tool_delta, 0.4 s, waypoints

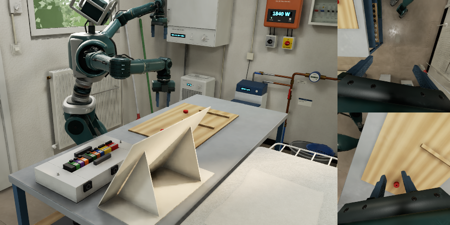R -13 501 1516, -1 100 -1, 99 1 17, 42. L -59 232 2166, 0 100 0, -70 0 72, 110. Base. Camera 624, 1 34 94, 100 -4 0

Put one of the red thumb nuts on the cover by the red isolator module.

R573570500500501484503 L500500501499500500500 B500500500
